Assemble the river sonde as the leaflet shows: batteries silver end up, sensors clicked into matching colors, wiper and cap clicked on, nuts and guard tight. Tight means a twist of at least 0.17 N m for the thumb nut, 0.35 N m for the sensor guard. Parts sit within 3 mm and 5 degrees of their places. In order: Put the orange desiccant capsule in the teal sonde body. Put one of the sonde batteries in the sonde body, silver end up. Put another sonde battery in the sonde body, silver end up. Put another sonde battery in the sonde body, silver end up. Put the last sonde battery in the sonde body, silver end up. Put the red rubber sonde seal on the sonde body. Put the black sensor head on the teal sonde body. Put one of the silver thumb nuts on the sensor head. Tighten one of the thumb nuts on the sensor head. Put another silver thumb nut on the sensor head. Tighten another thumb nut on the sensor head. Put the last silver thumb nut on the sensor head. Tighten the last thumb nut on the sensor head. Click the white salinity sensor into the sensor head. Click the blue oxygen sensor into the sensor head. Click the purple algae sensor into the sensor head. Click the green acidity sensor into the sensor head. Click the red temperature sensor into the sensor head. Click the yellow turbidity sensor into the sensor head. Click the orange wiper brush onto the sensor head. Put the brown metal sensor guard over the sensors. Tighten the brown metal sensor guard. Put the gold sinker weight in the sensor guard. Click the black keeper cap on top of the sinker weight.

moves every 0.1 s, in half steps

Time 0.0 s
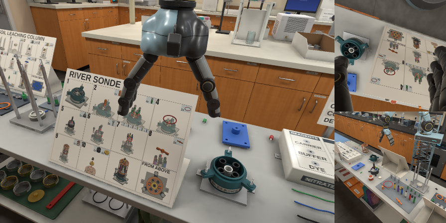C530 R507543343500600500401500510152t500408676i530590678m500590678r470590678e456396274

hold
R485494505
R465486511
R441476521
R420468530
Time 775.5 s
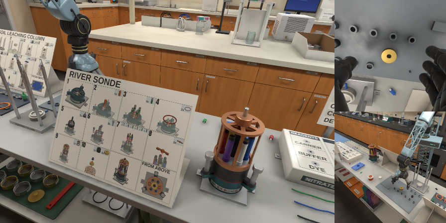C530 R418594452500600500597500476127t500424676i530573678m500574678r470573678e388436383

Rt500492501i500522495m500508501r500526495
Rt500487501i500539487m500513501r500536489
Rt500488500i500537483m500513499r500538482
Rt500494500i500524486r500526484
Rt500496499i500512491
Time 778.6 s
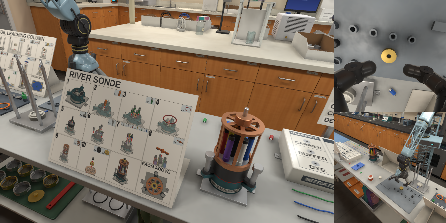C530 R418593452500600500597500476046t500463661i530624657m500532660r470624657e388436383

Rt500501496m500502501
Ri500501499
Rr500501499
R501502498
R499506497t500500499
R497510497
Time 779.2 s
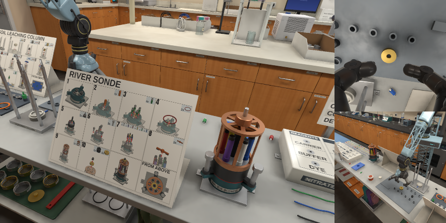C530 R418594452500600500597500476046t500464659i530624657m500533660r470625657e388436384

R498512495500498500500
R498514495
R500514496
R498516495
R498516495
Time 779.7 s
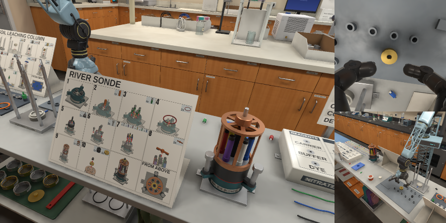C530 R418598451500600500597500477046t500464658i530624657m500533660r470625657e389438385

R496514494502498501500
R496512494
R498512495
R499514497
R500514500
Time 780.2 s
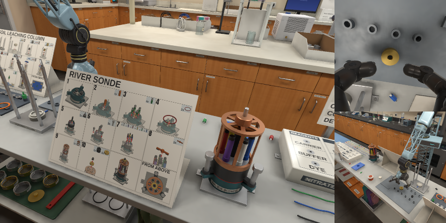C530 R417601449500600500597500478046t500464658i530624657m500533660r470625657e389439386

R500514500
R500512500
R500514500
R502512501
R503512499
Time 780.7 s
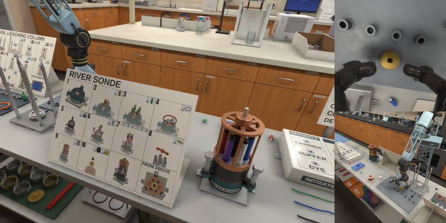C530 R417605449500600500597500478046t500464658i530624657m500533660r470625657e390442387

R500508500
R498506499
R498504499
hold
hold
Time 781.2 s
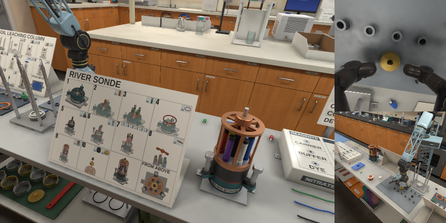C530 R417607449500600500597500478046t500464658i530624657m500533660r470625657e390443388

hold
R500502500
R500506500
R500510500
R500512500
R502512501
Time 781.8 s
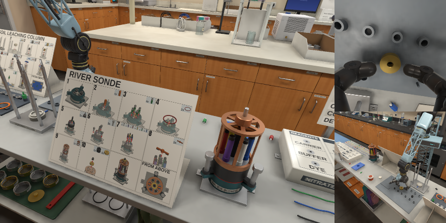C530 R417609449500600500597500478046t500464658i530624657m500533660r470625657e390444389

R503512499
R503510499
R500508500
R499506502
R500506500
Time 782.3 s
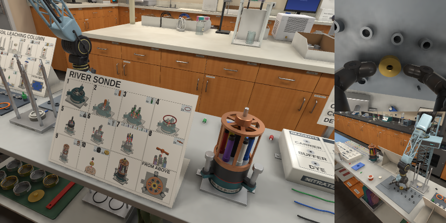C530 R417611449500600500597500478046t500464658i530624657m500533660r470625657e391446390

R500506500
R500506500
R500506500
R500506500
R500506500m500501500
R500500500
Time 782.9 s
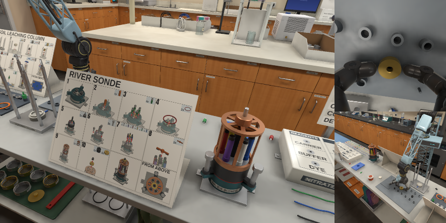C530 R417612449500600500597500478045t500464658i530624657m500533659r470625657e391447390

hold
Rm500501501
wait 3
Rt500502500m500497500
Rt500504500m500495500
hold
Rt500505500m500495500
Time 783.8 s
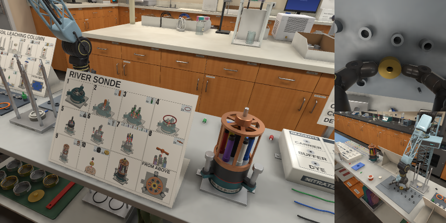C530 R417612449500600500597500478038t500467658i530624657m500529660r470625657e391447390

Rt500505500m500496500
Rt500501500m500499500
Rt500501499i500497503m500496499r500497503
R500502500t500503498i500493506m500493497r500493506
Rt500504498i500493506r500493506
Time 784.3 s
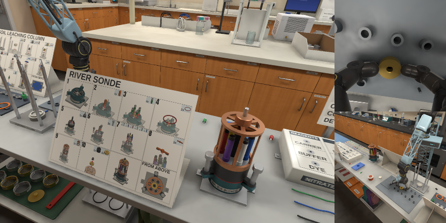C530 R417612449500600500597500478036t500469658i530622660m500528660r470622659e391447390

R500502500t500505498i500492506m500492497r500492506
Ri500492506r500492506
Ri500492506r500492506
R498504499i500492506r500492506
hold
